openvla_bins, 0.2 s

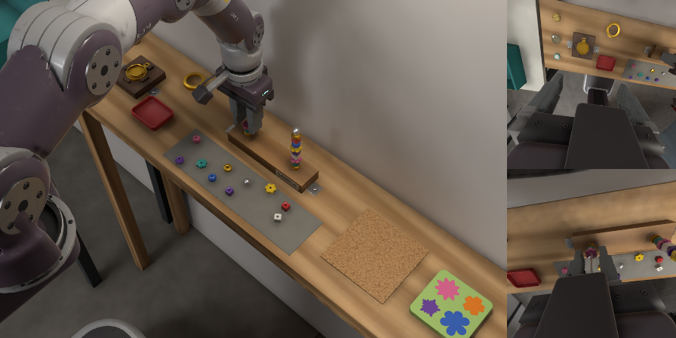R -11 -90 1203, 5 60 80, 75 50 -42, 28. L -238 -316 1145, 4 60 80, 72 53 -44, 94. Base. Camera 976, -5 -60 -80

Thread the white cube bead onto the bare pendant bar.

128 128 128 128 128 128 75 128 128 128 128 128 128 255 128 128 128
